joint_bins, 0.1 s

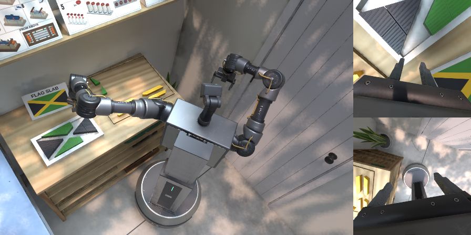R joints 139 3 -113 99 -61 45 -172, 456 -25 274, 0 0 -100, 0 -100 0, 110. L joints 60 137 -89 102 -66 16 67, -13 721 80, 0 1 -100, -15 99 1, 41. Torso joints 682. Base. Camera -751 62 1574, 54 5 -84, 35 -92 17

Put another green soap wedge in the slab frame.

128 128 128 128 128 128 128 255 128 123 134 132 124 126 152 106 128 128 128 128
